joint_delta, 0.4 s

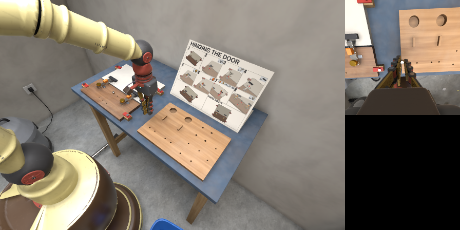R joints 11 -8 28 105 -1 55 -10, 470 -86 73, 0 -1 -100, 0 -100 1, 8. Torso joints 58. Base. Camera 127 -486 642, 52 40 -76, 63 -78 2

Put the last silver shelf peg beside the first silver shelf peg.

R365468504535509497630492
